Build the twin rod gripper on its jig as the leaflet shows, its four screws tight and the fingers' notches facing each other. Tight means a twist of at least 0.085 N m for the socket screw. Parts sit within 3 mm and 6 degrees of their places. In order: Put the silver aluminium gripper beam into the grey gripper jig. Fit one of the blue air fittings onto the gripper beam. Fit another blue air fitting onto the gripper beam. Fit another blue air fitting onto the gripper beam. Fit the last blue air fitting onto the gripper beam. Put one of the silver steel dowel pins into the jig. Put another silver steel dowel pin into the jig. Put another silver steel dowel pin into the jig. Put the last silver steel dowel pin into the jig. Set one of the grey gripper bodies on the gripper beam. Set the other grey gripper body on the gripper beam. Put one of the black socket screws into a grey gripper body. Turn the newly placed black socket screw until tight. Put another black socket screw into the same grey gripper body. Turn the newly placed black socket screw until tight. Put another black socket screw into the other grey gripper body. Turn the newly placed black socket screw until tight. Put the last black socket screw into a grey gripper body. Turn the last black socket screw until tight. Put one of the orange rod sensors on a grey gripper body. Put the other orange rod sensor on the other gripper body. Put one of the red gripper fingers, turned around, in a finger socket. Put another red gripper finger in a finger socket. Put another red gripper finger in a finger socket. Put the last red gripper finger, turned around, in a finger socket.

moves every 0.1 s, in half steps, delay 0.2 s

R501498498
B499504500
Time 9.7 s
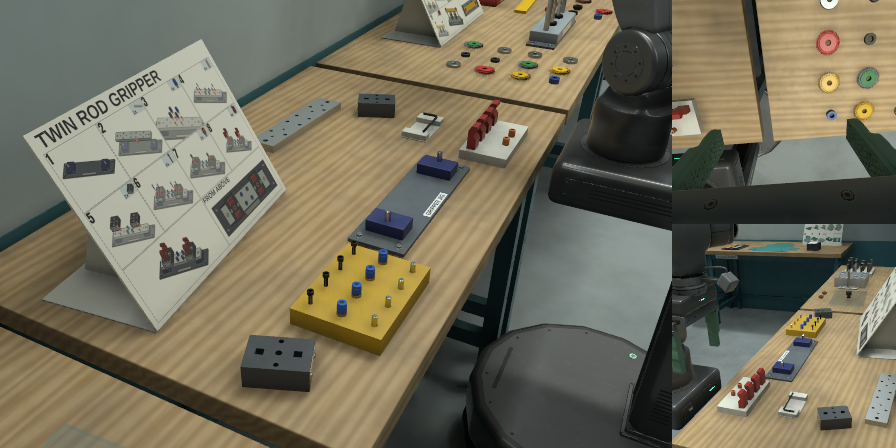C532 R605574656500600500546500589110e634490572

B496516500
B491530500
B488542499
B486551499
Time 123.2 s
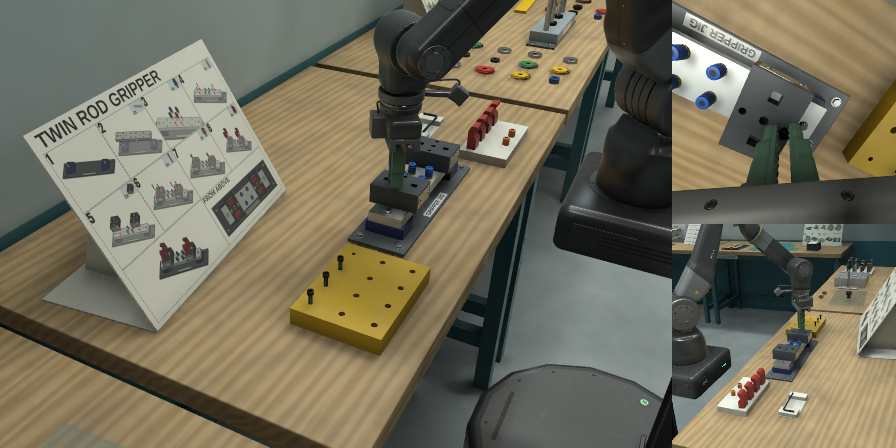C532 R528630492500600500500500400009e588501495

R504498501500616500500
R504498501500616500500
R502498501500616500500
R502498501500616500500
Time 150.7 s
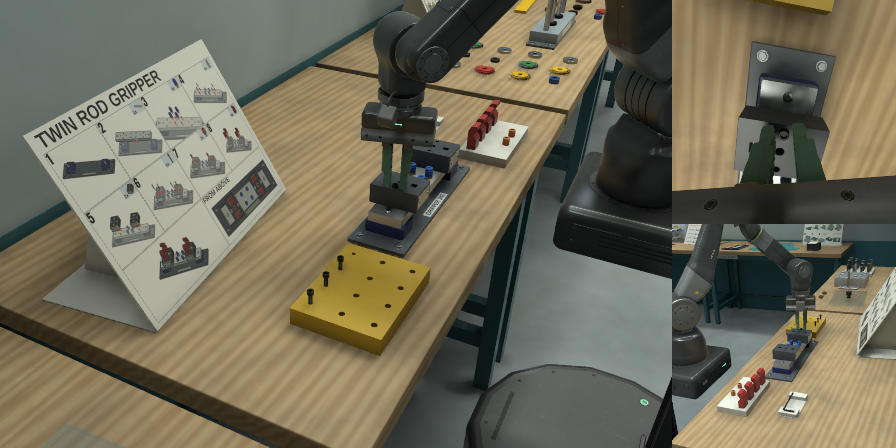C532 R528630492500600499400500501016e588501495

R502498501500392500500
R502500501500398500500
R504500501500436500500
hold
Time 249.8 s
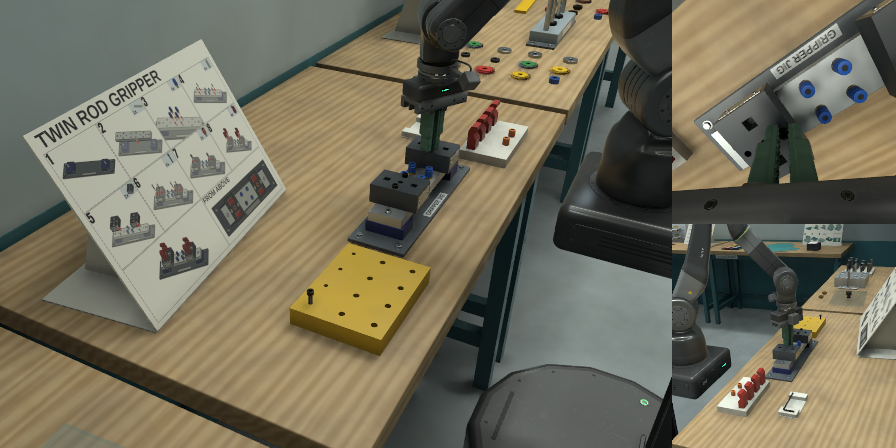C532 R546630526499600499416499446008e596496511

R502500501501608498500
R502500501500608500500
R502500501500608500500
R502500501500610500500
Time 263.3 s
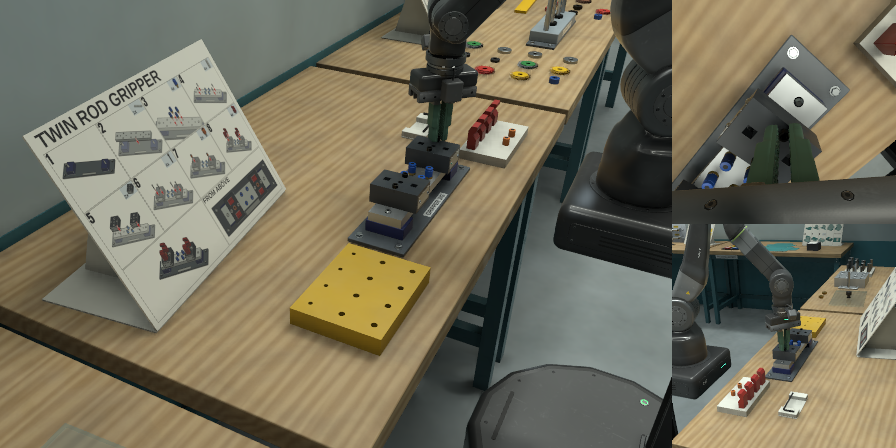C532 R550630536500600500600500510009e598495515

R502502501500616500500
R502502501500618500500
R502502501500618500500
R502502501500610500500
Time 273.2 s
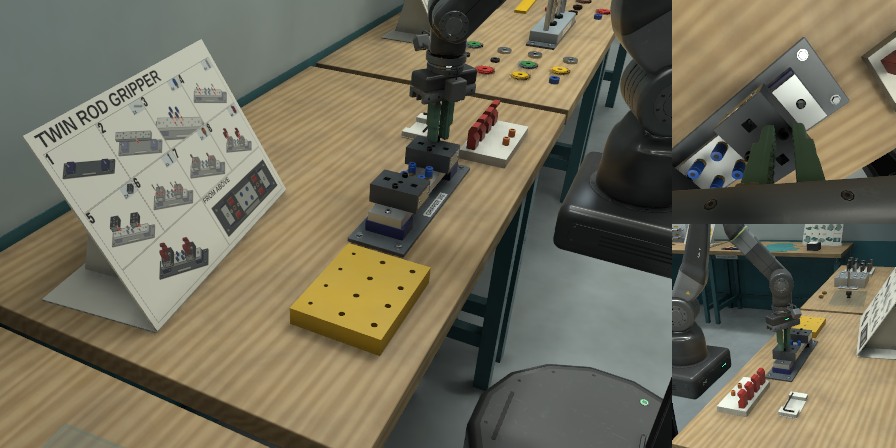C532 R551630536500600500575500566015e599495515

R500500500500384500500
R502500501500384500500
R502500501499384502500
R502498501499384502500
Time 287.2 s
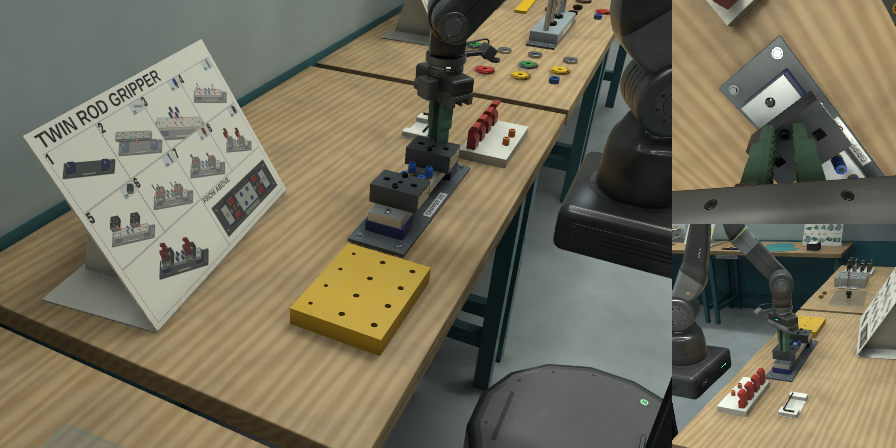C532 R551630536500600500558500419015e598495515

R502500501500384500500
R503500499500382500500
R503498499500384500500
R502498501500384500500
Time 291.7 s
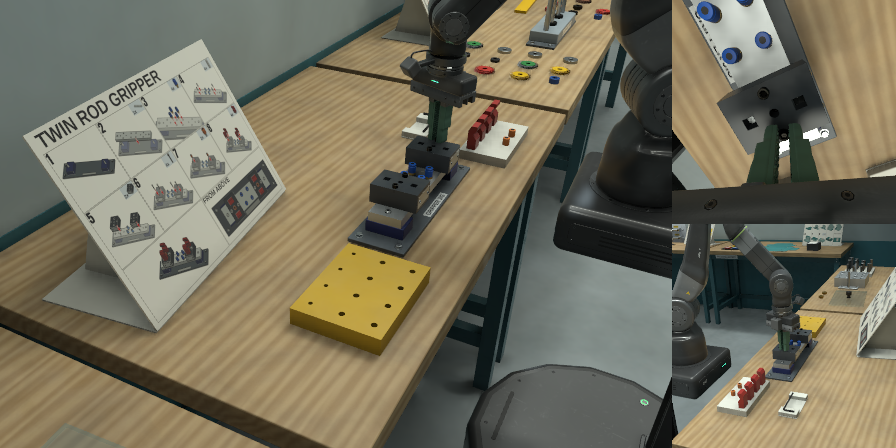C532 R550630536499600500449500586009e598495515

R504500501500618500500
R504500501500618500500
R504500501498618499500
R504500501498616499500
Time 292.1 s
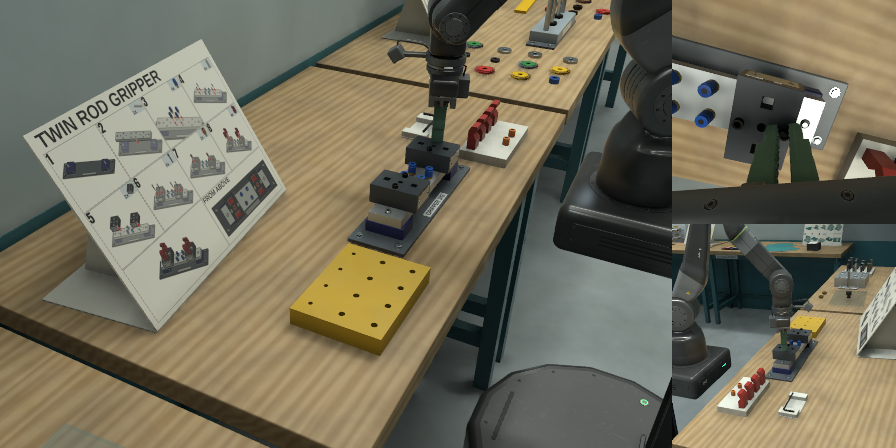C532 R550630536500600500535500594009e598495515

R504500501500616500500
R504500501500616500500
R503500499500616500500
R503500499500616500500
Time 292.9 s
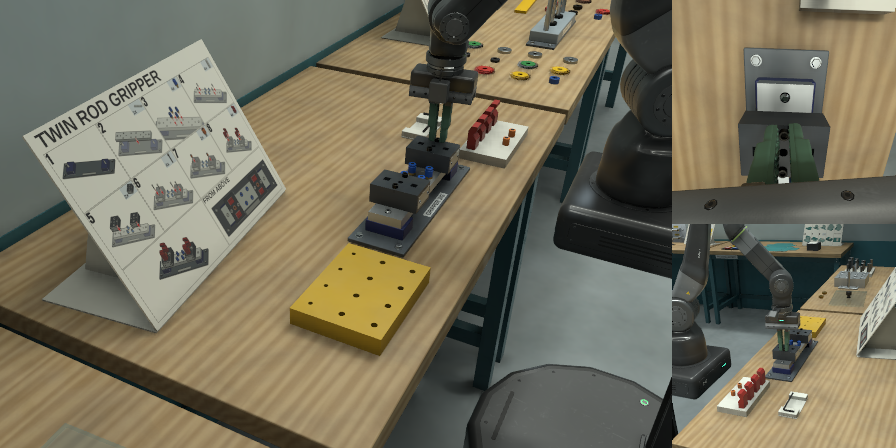C532 R551631536500600500584500446009e598495515

R502500501500608500500
R500500500500566500500
R500500500500522500500
R500500500500504500500
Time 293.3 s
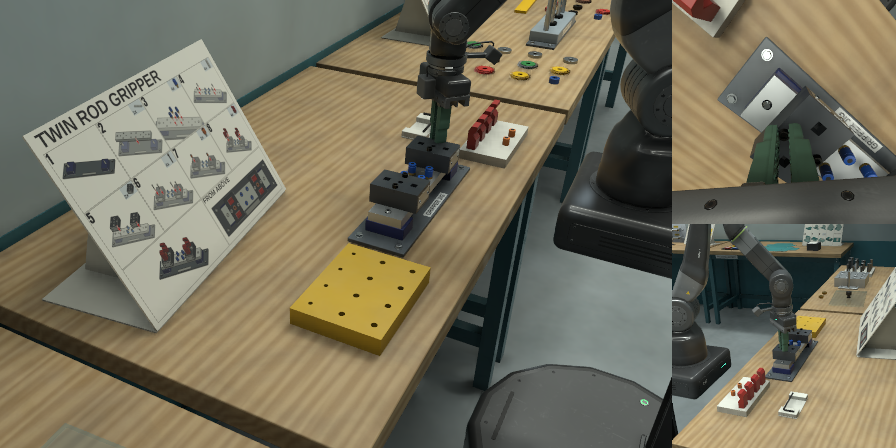C532 R551631536500600500518500402009e598495515

hold
R502500501500500500510
R502500501500500500506
hold
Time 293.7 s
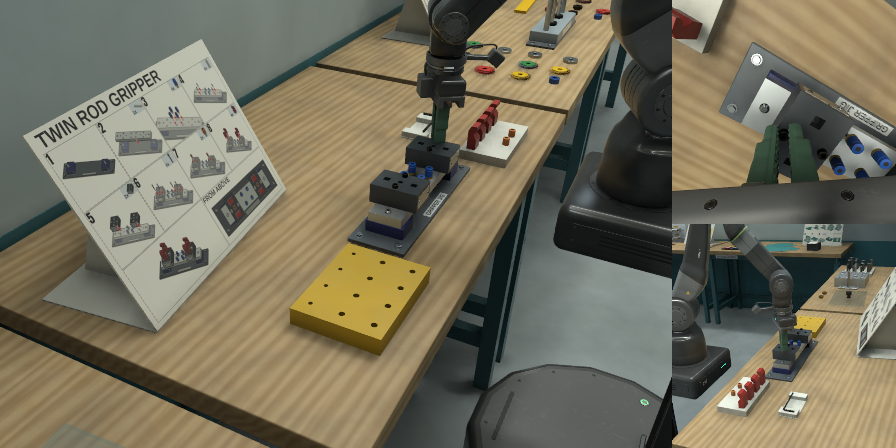C532 R551631536500600500514500401009e598495515

hold
R500500500500492500500
R500498500500452500500
R502498501500412500500
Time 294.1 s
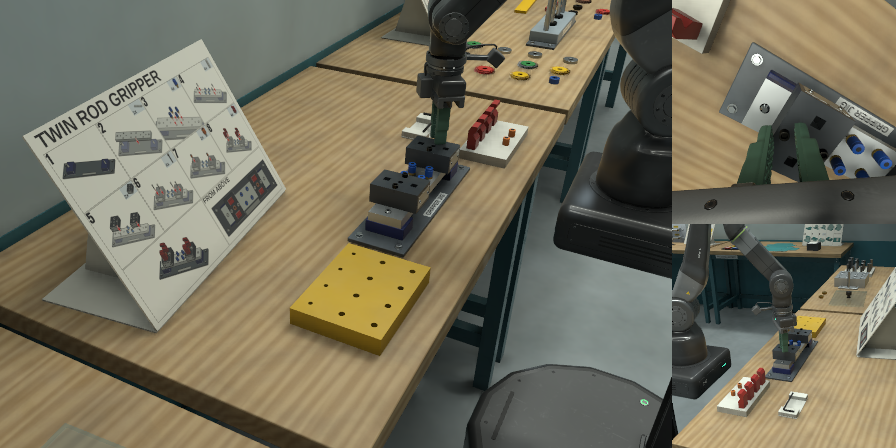C532 R551631536500600500514500401015e598495515

R502500501500394500500
R502500501500390500500
R502498501499390502500
R502498501499392502500
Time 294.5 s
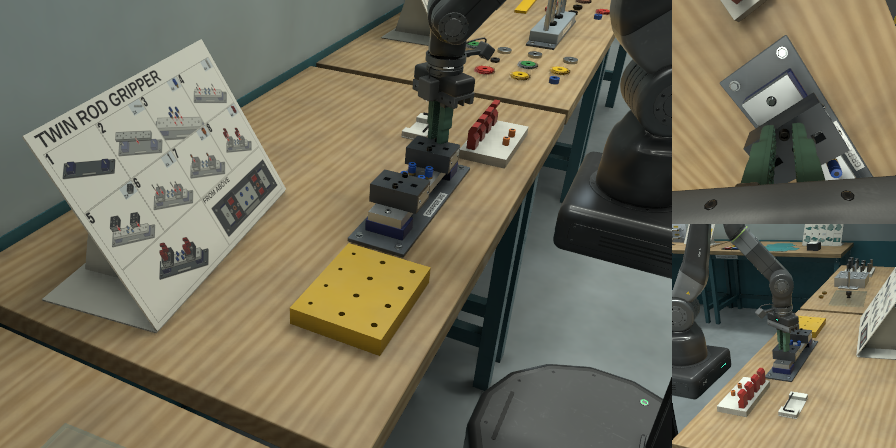C532 R551631536500600500572500431015e598495515

R502500501500392500500
R501500498500390500500
R501498498500390500500
R502498501500390500500
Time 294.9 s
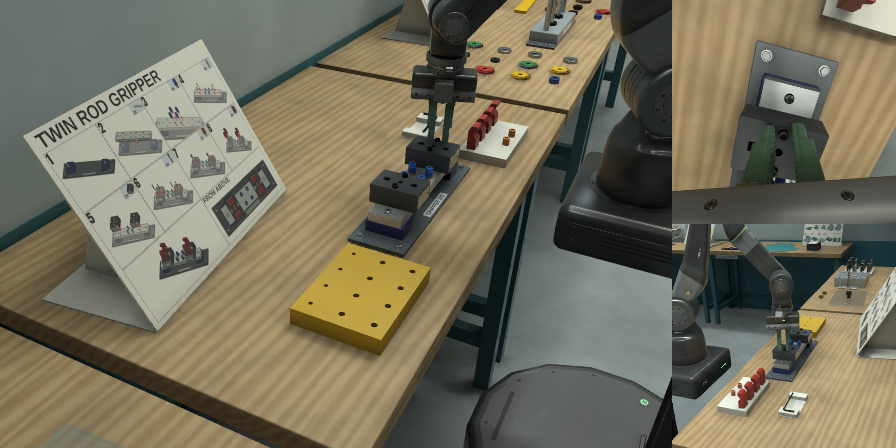C532 R551631536500600500600500508015e598495515

R502500501500390500500
R502500501500390500500
R502498501500390500500
R500498500500392500500
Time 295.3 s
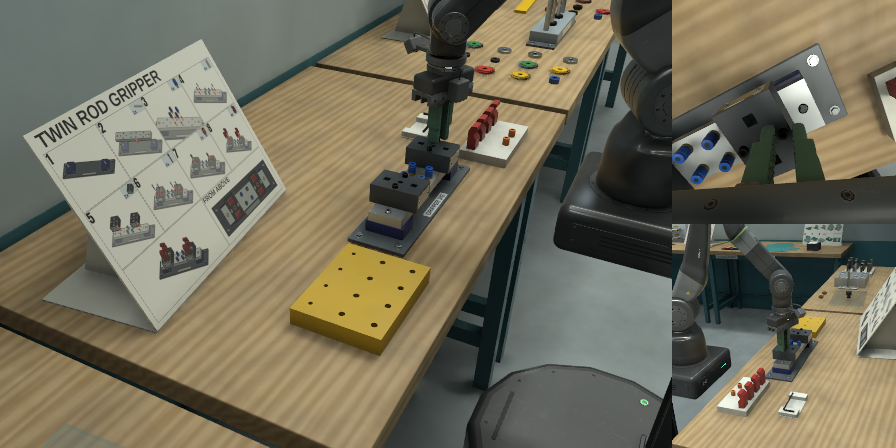C532 R551631536500600500568500573015e598495515

R500500500500392500500
R502500501500390500500
R502498501499390502500
R503498499499390502500
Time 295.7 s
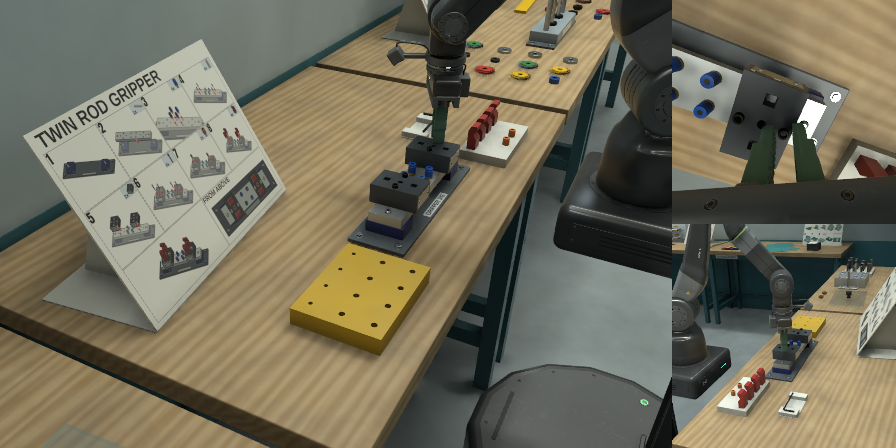C532 R550631536500600500481500598015e598495515

R503500499502390501500
R502500501502390501500
R502498501500390500500
R500498500500392500500
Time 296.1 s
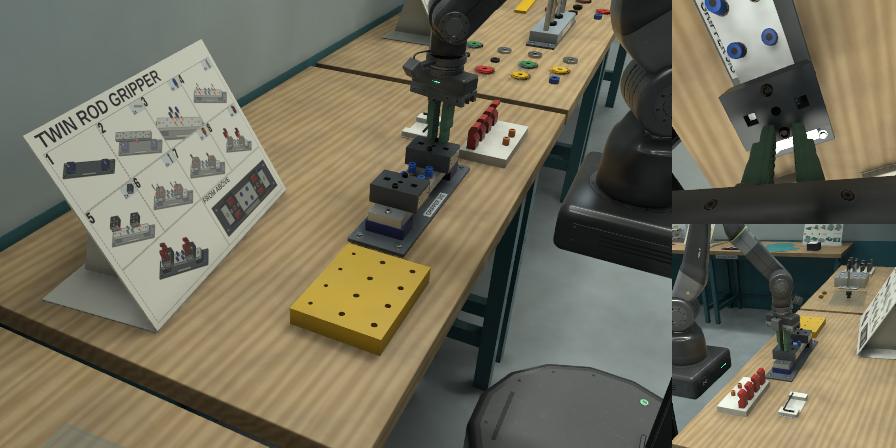C532 R551631536500600500420500559015e598495515

R500500500500392500500
R502500501500398500500
R502498501500436500500
hold
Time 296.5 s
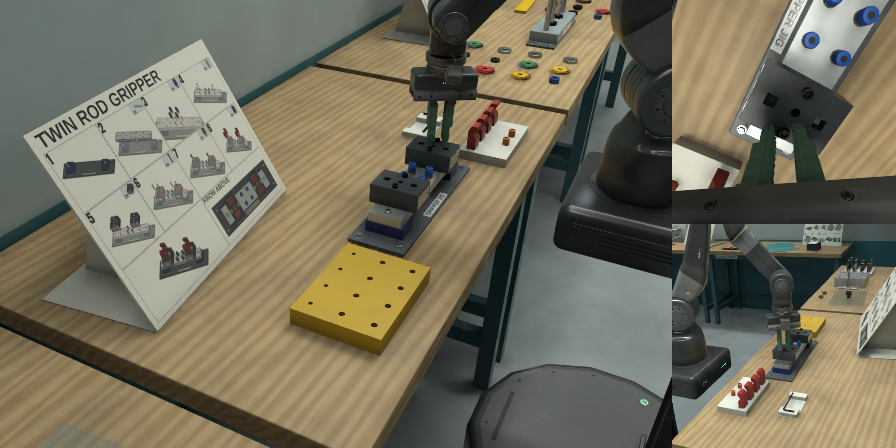C532 R551630536500600500402500480015e598495515

hold
hold
R502500501499500502485
hold
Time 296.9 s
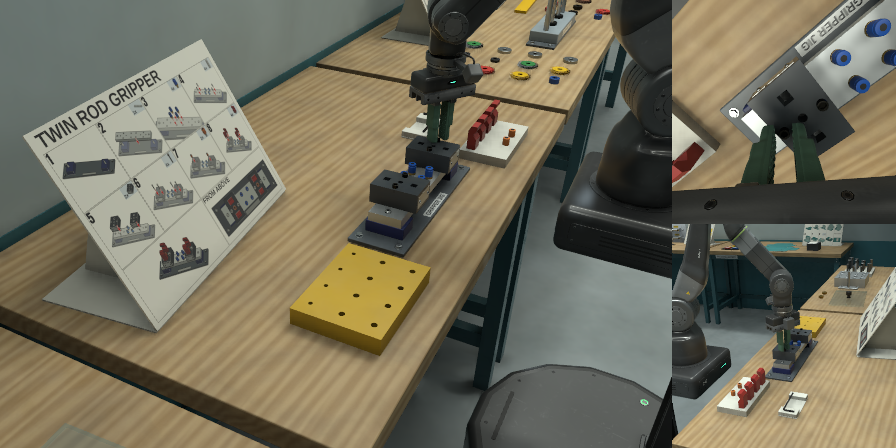C532 R551630536500600500412500453015e598495515

R502500501500500500500
hold
hold
hold
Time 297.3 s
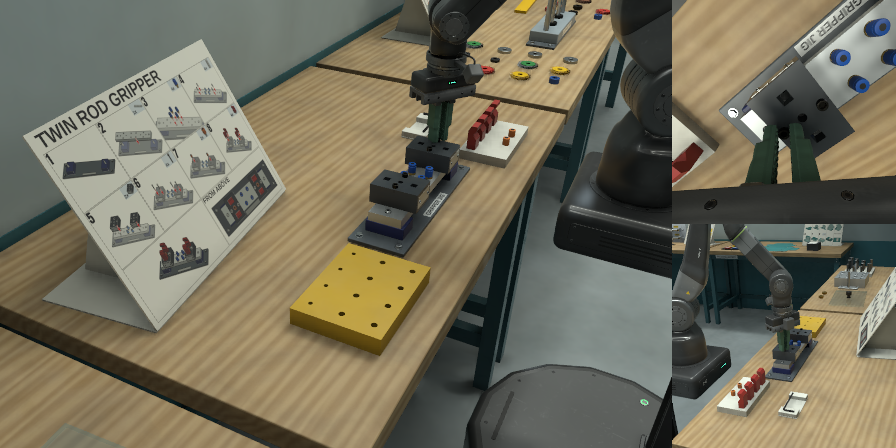C532 R550630536500600500412499453009e598495515

R502500501500524500500
R502500501500570500500
R502500501500600500500
R502500501500608500500
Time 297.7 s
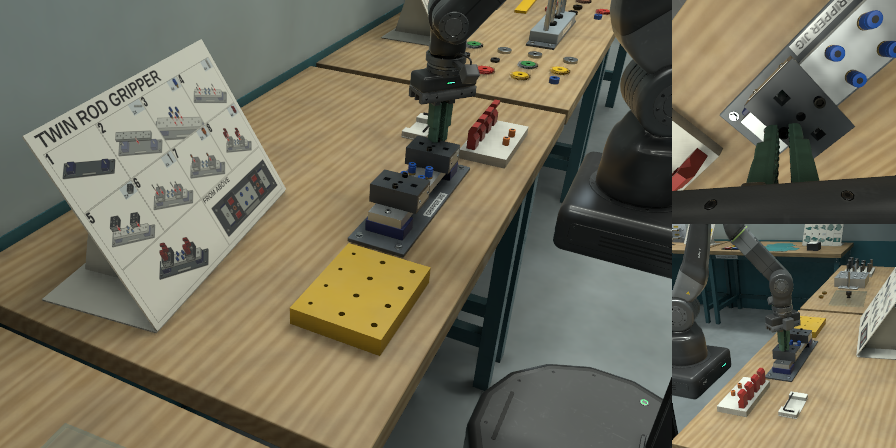C532 R550630536499600500403499477009e598495515

R502500501500608500500
R502500501498608499500
R502500501498608499500
R502500501501608498500
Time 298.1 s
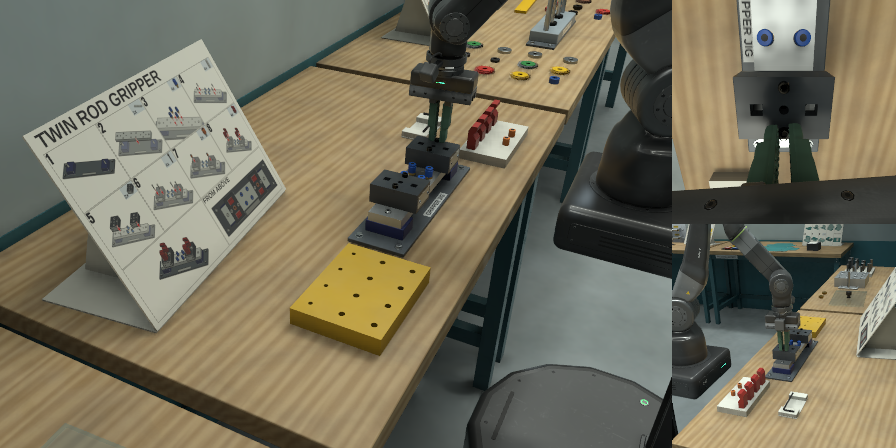C532 R551631536499600500417500556009e598495515

R502500501501610498500
R502500501500610500500
R502500501500608500500
R502500501500608500500
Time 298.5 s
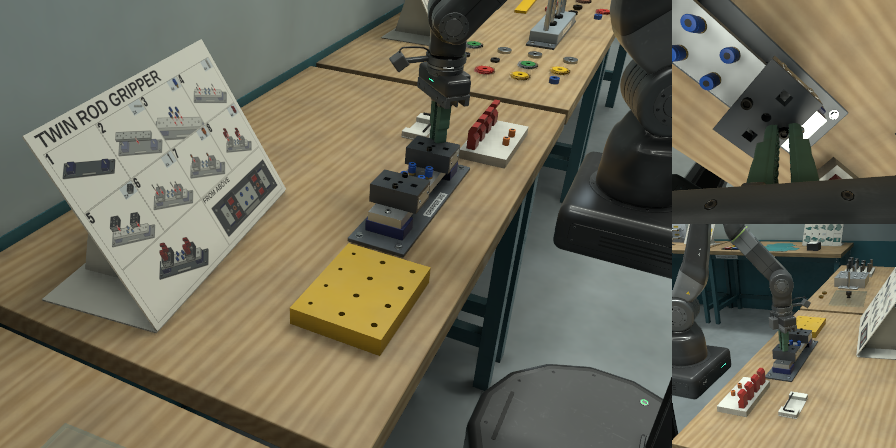C532 R551631536500600500476500597009e598495515

R502500501500608500500
R502500501500610500500
R502500501500610500500
R501498503500608500500
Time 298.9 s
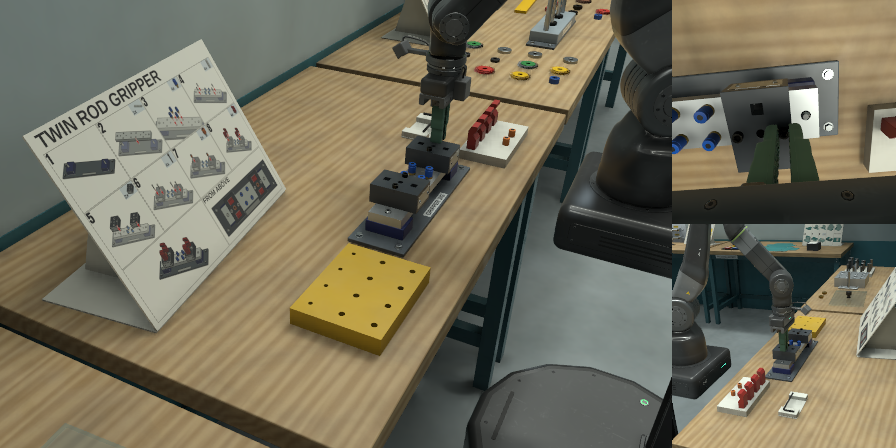C532 R551631536500600500564500577008e598495515

R501498503500608500500
R502498501500610500500
R502498501500610500500
R502498501500610500500
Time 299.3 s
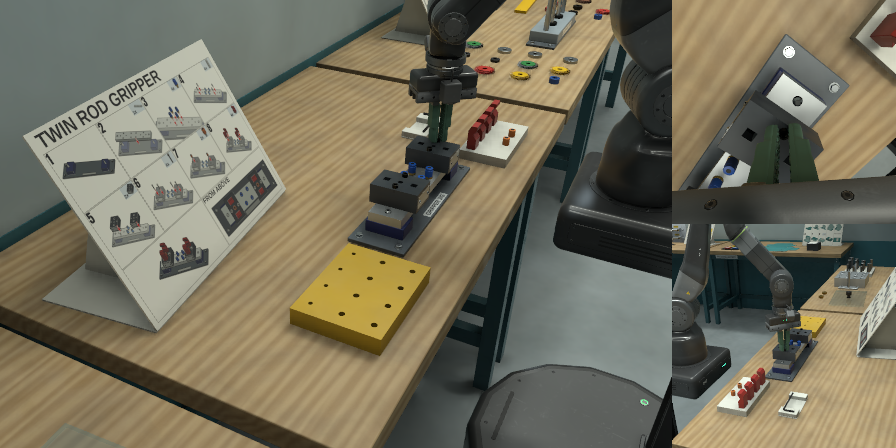C532 R550631536500600500600500504009e598495515

R502500501500586500500
R502500501500540500500
hold
hold
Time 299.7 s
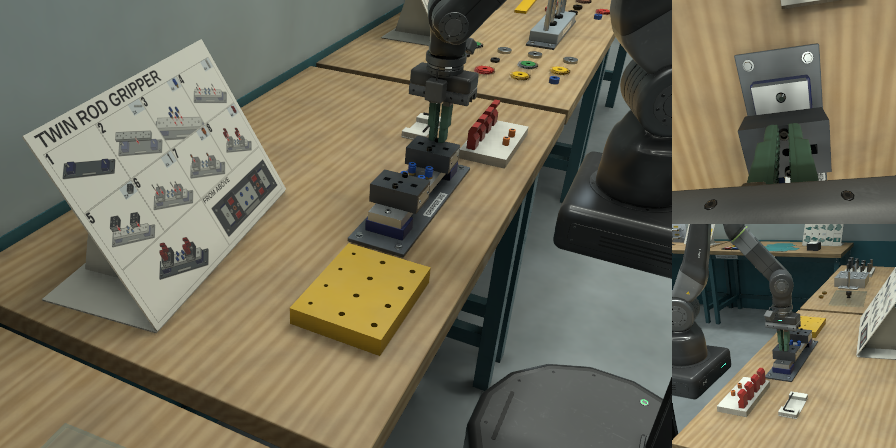C532 R551631536500600500585500447008e598495515

hold
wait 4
R501502498500548500500
R501502498500590500500
R502502501500566500500
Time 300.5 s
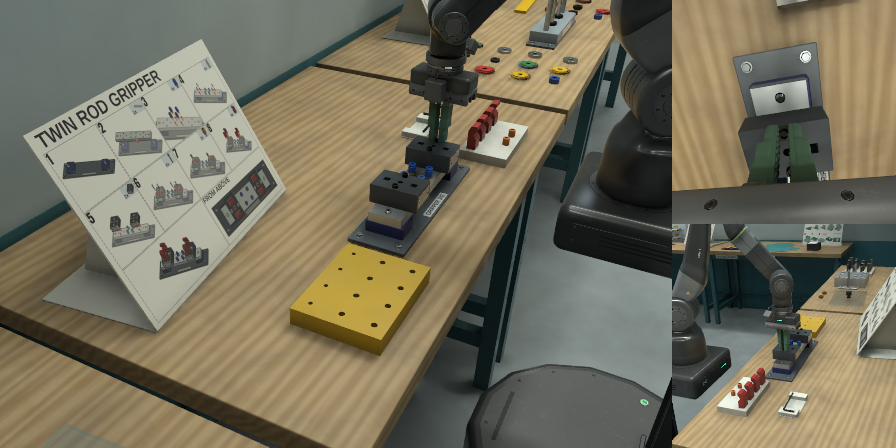C532 R551631536500600500582500443008e598495515

R502500501
hold
hold
R502500501500502500518
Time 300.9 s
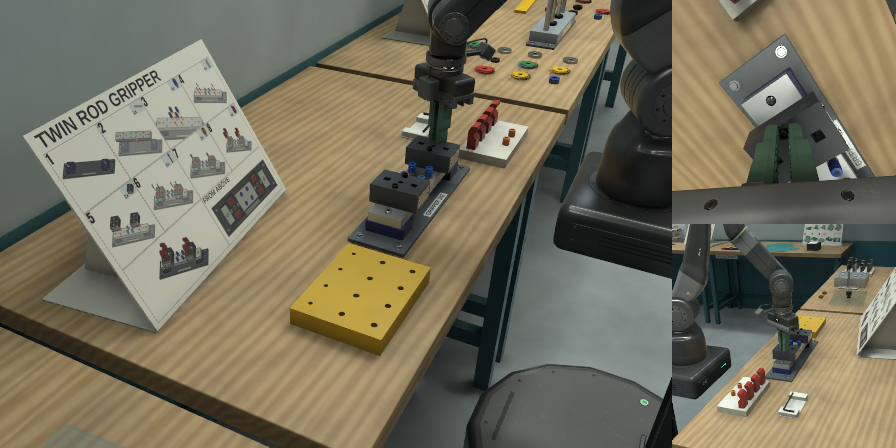C532 R551631536500600500555500416009e598495515

hold
hold
hold
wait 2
R504492501500498500500
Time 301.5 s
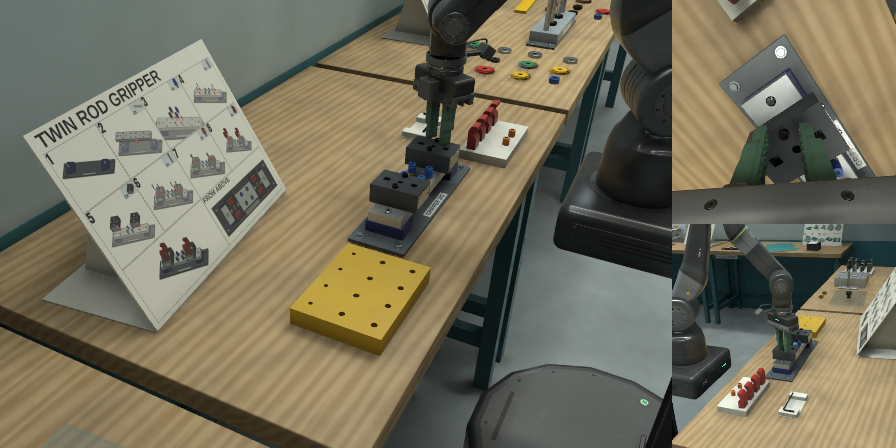C532 R551631536500600500554500416027e598495515

R509476505500496500500
R529470521500488500500
R559480544500476500500
R582496562500466500500
R594508571500460500500
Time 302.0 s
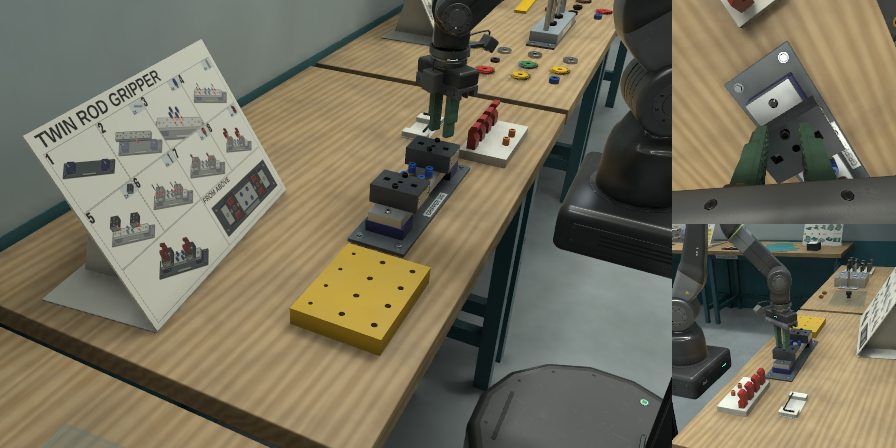C532 R555626539500600500560500420027e606493517

R596518571500460500500
R593524568500462500500
R576524556503466499500
R554520540503476499500
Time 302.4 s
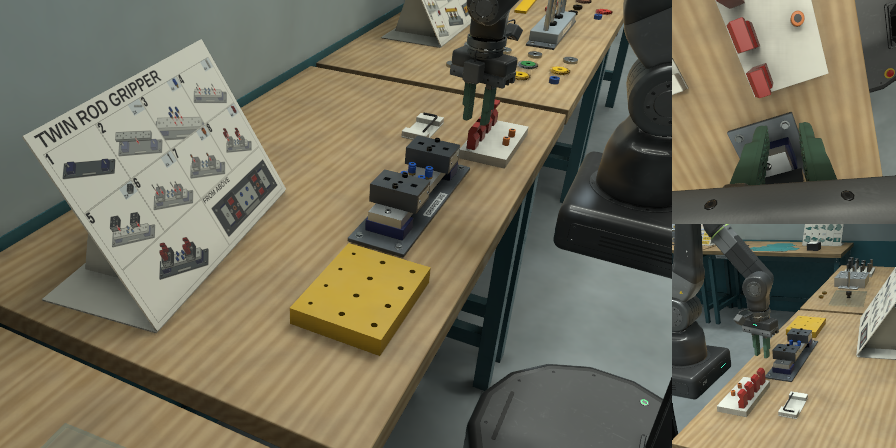C532 R575629554499600499581500441027e612491523

R530514523503486499500
R514506509
R504502501
R500500500
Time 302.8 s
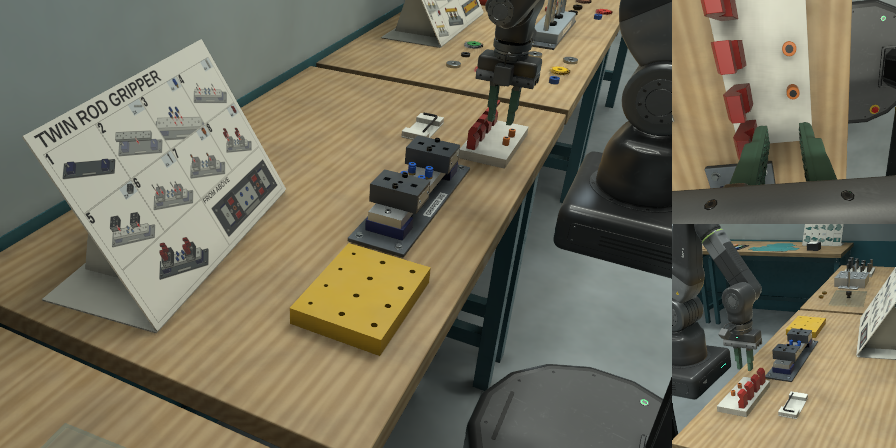C532 R586633562500600500589500454027e611492527

hold
hold
R510512508
R521526514
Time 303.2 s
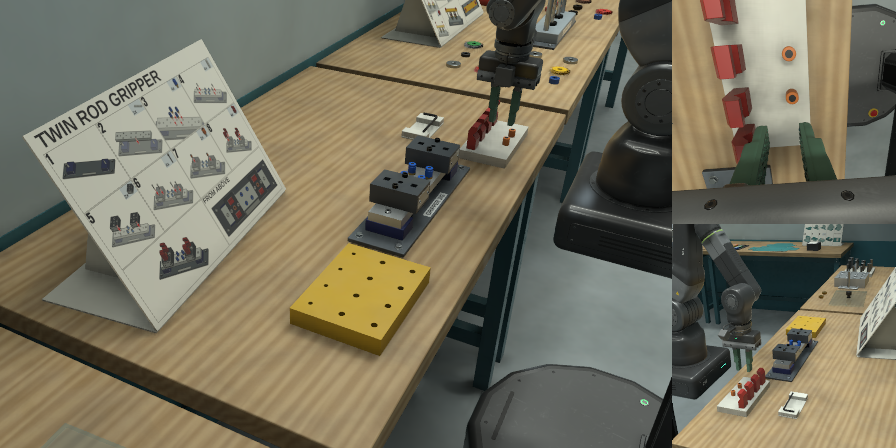C532 R586633562500600500589500454027e611492527

R524540517
R521548514
R512542508
R504530501500500500500
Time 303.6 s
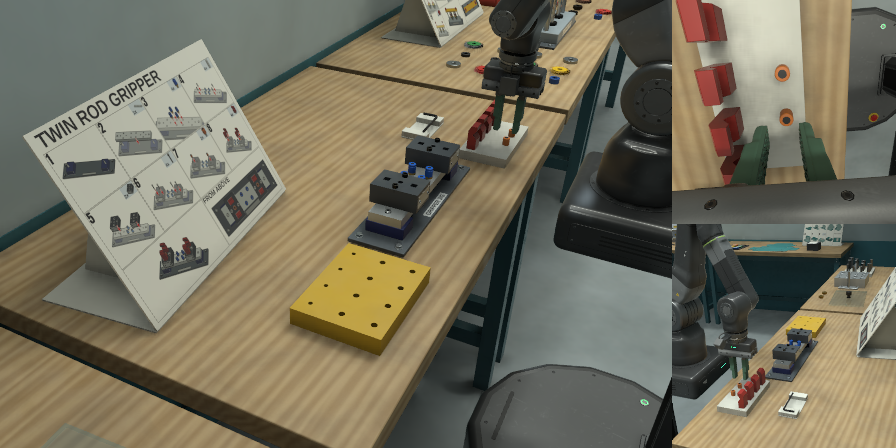C532 R590640565500600500589500454027e607494533

R501514498
R501504498
hold
hold
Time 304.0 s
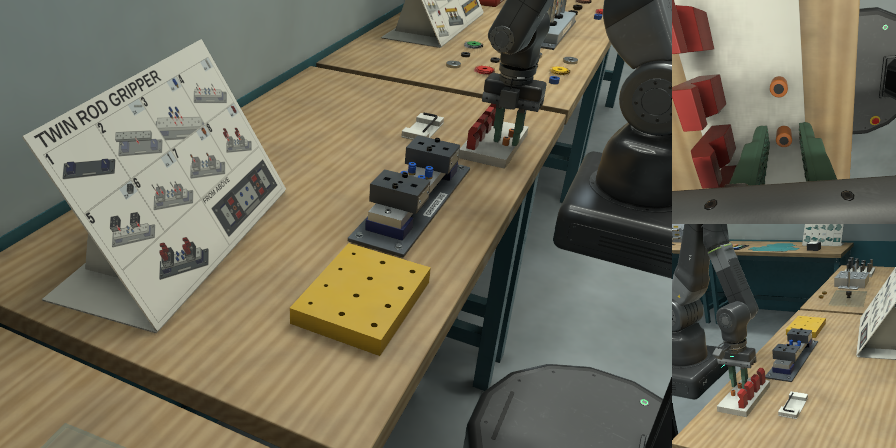C532 R591645565500600500589500454027e599498539

hold
hold
R500498500500500500474
hold
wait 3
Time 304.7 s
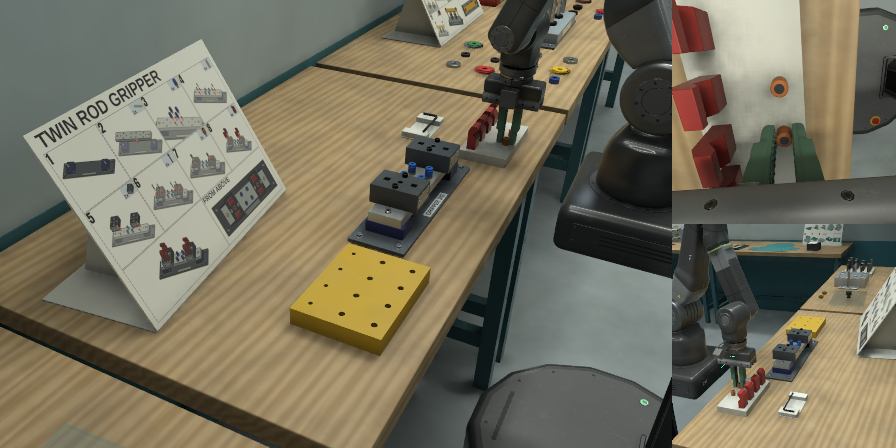C532 R590645566500600500589500454013e599498539

hold
R501488498
R501470498
R491452484
R470440460
R446440437
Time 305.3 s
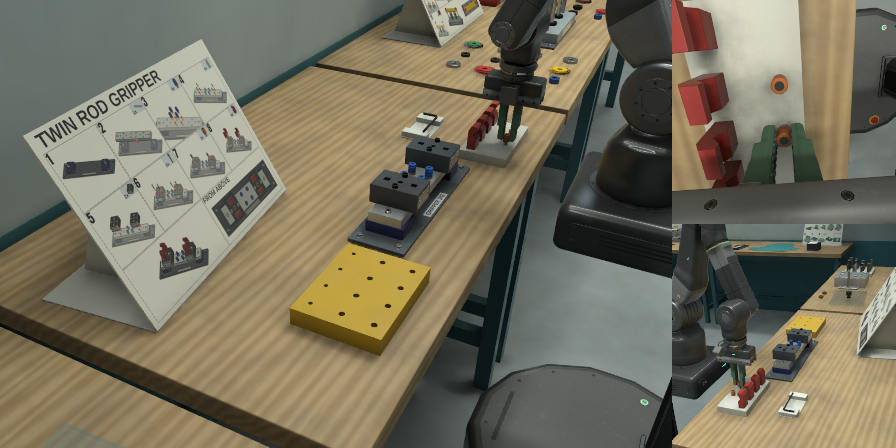C532 R590641565500600500589500454013e606495533

R431448419
R424458408
R421464405
R419468404
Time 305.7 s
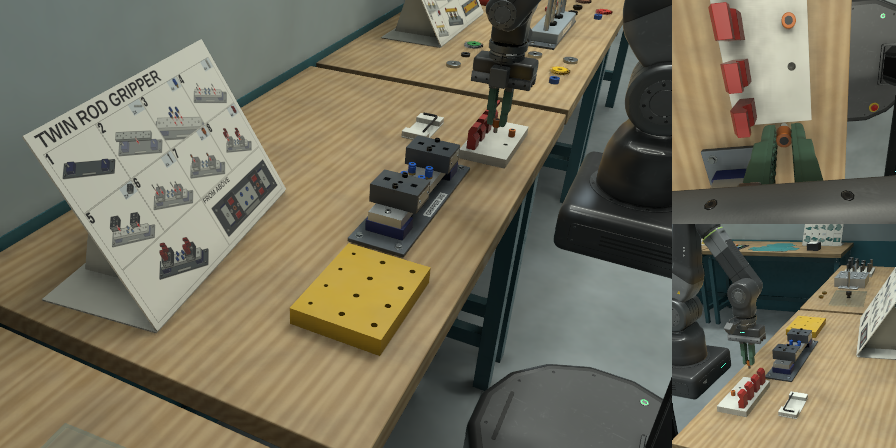C532 R580630553500600501589500454013e613491521

R419472404
R417478403
R417482403
R417486403
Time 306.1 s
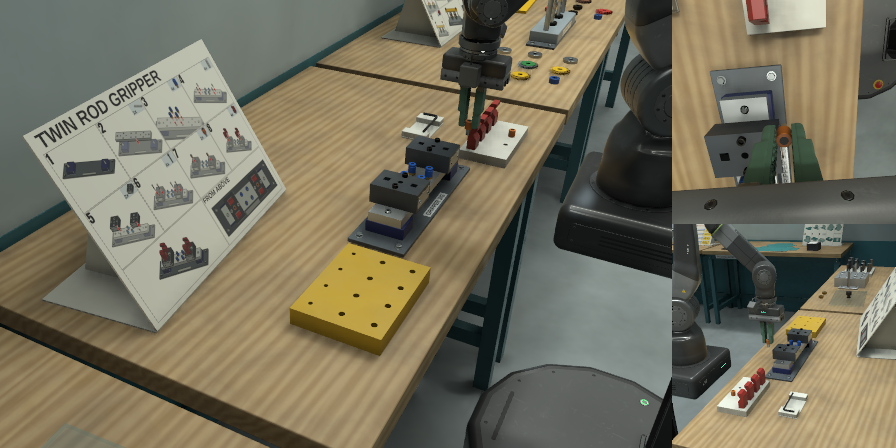C532 R559621530500600501589500454013e613491511

R418492402
R421502405
R426512413
R444524436
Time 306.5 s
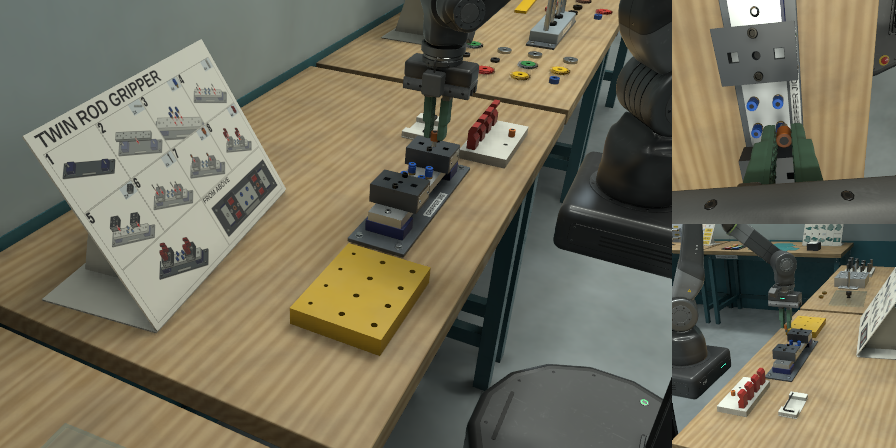C532 R543619511500600501589500454013e606493506

R469536466
R488530487
R497514497
hold
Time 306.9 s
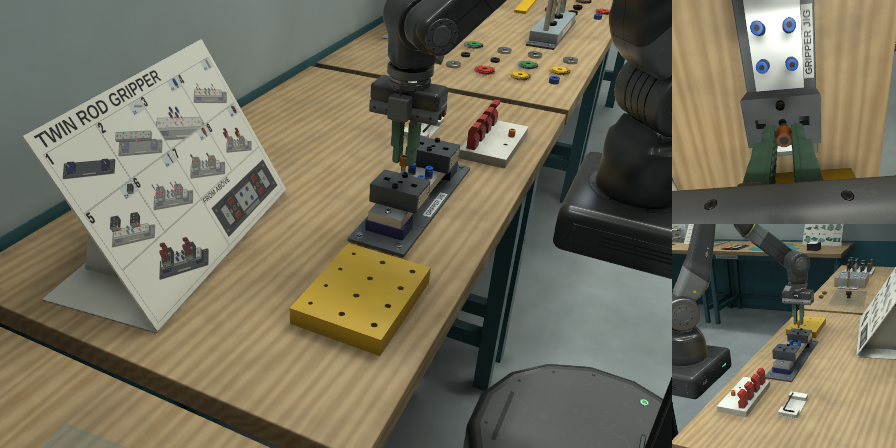C532 R531625497500600500589500454013e593498498

hold
hold
R503502503
R503506503
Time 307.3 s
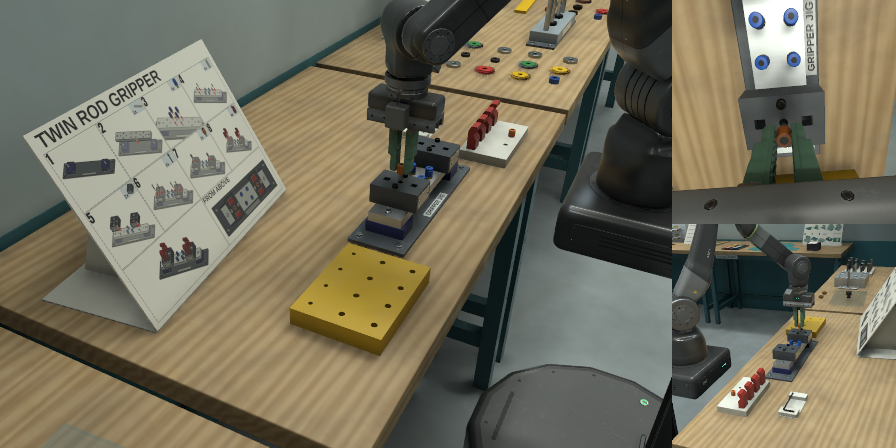C532 R530626496500600500589500454013e593498498

R502506501
R502506501
R502506501
R502506501
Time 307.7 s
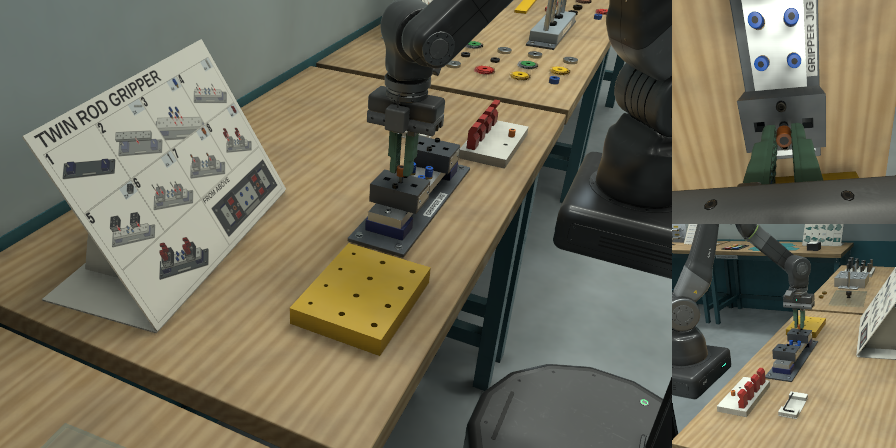C532 R530627496500600500589500454013e592499498

R502508501
R502510501
hold
R502510501
hold
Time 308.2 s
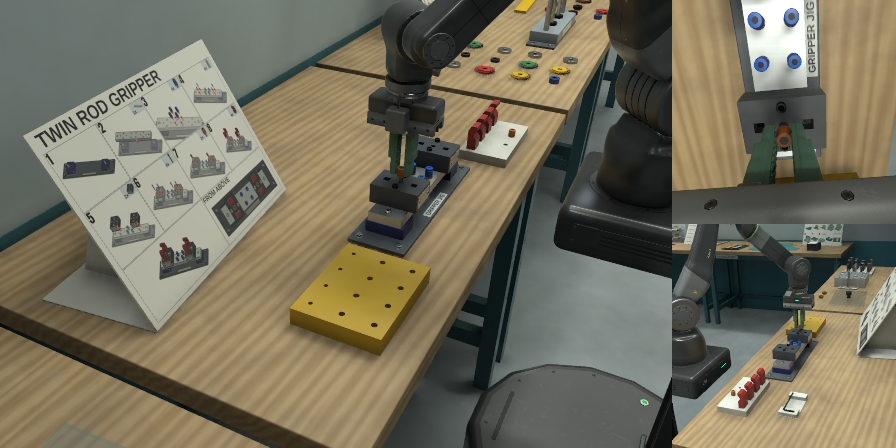C532 R530628497500600500589500454013e591499498

hold
R502504501
R502510501
R502514501
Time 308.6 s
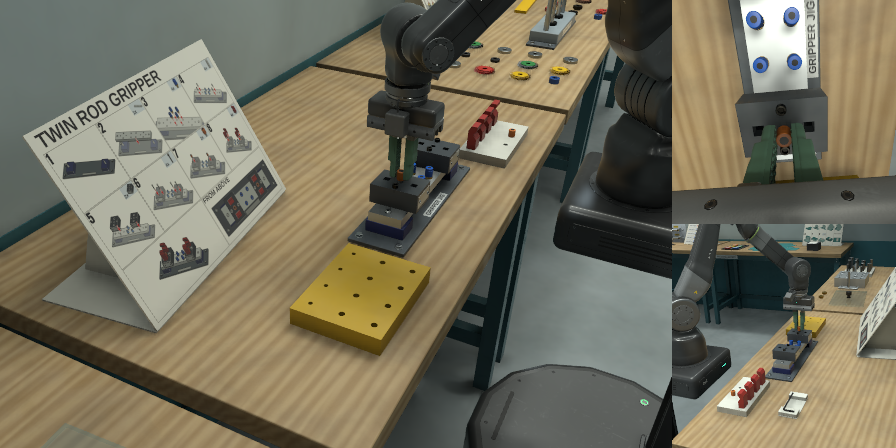C532 R530629496500600500589500454013e590500498

R502516501
R502522501
R502524501
R502524501
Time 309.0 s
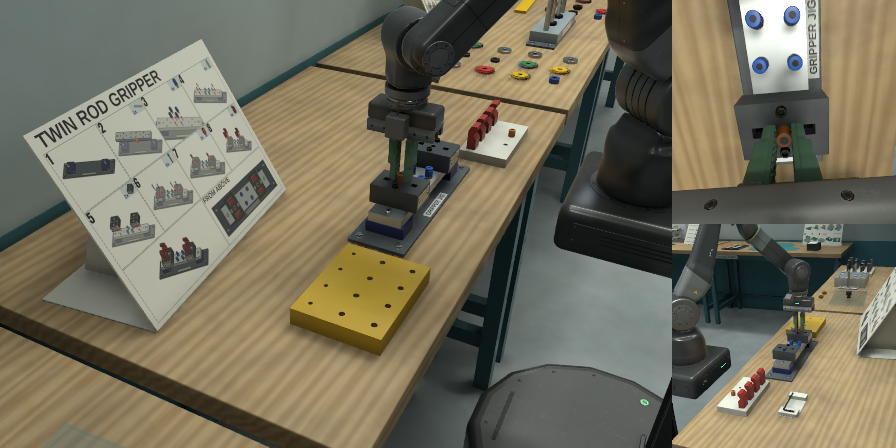C532 R530630497500600500589500454013e589500497

hold
R502520501
hold
R502518501
R502512501
R502506501
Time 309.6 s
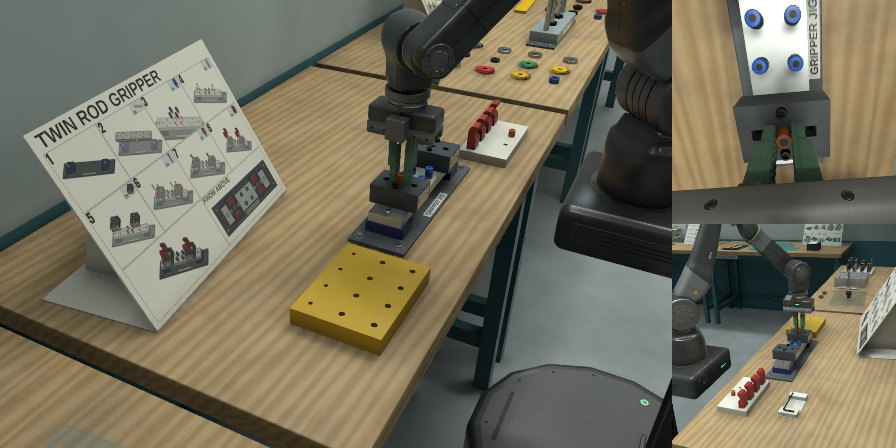C532 R530631497500600500589500454013e589500497

R502500501
R502496501
hold
hold
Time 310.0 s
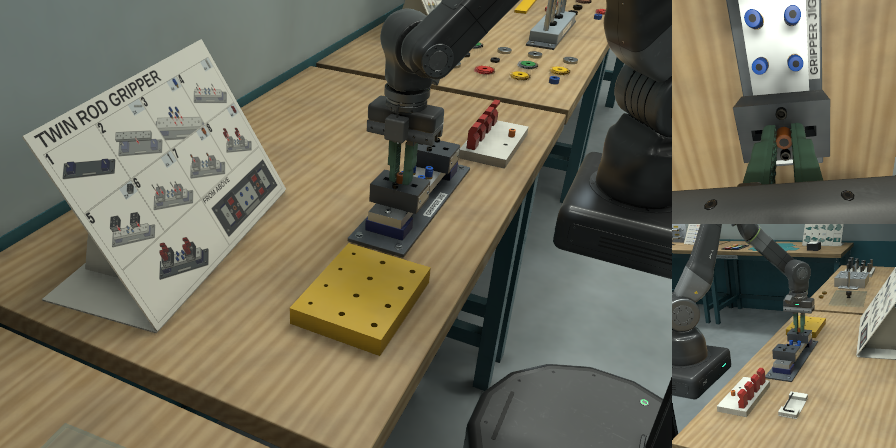C532 R530631497500600500589500454013e589500497

R502496501500500500513
hold
hold
hold
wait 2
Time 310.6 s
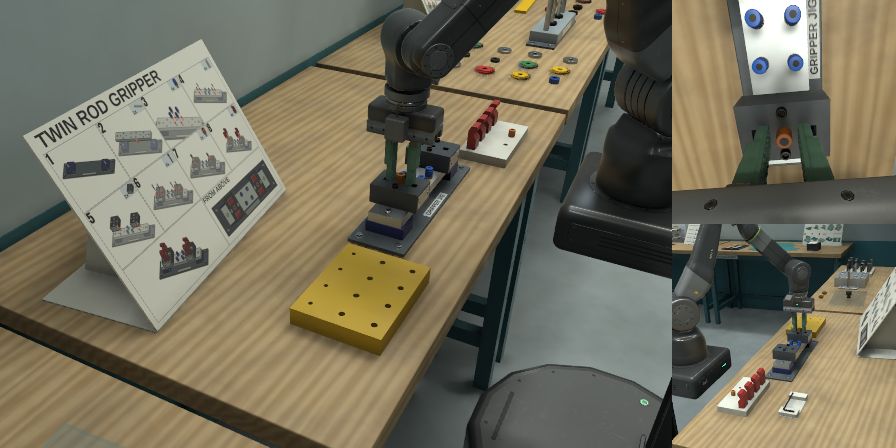C532 R530631496500600500589500454026e589500497

R502488501
R503470503
R514460515
R531460538
R552466563
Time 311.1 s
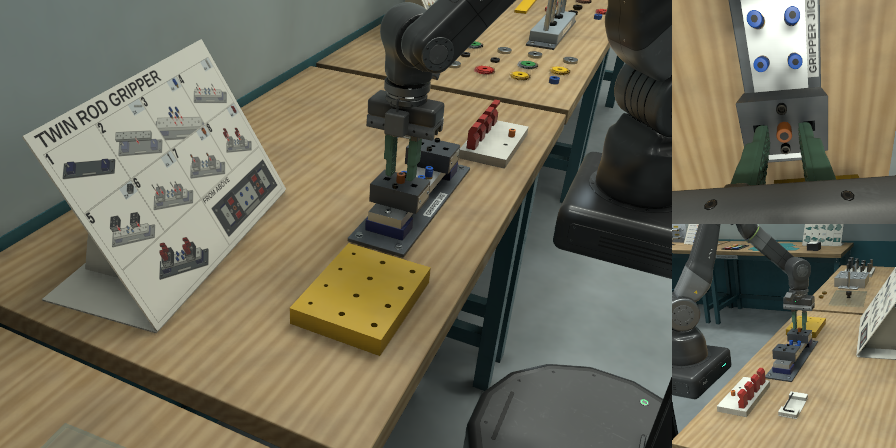C532 R531626497500600500589500454026e594498499

R567478581
R575492590
R576500592
R576504592
